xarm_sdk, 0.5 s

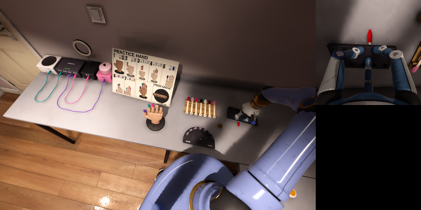R 603 -37 32, 0 0 -100, 21 98 0, 27, tips 0 -21 147, 19 11 147, -18 10 146. Base. Head 33 59. Camera -3 188 825, 43 28 -86, 54 -84 0
arm.set_servo_cartesian([602.6, -37.5, 32.1, 180.0, 0.2, 167.6])
arm.set_gripper_position(160)
arm.move_thumb(0.0, -21.5, 146.7)
arm.move_index(18.5, 10.7, 146.6)
arm.move_middle(-18.3, 10.5, 146.3)
base.move(0.0, 0.0, 0.0)
head.move(33.0, 59.1)

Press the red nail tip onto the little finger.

arm.set_servo_cartesian([575.9, -44.6, 42.0, 179.7, 0.0, 175.3])
arm.set_gripper_position(185)
arm.move_thumb(0.0, -24.5, 146.7)
arm.move_index(20.5, 11.7, 146.6)
arm.move_middle(-21.4, 12.4, 146.3)
base.move(0.0, -0.1, 0.0)
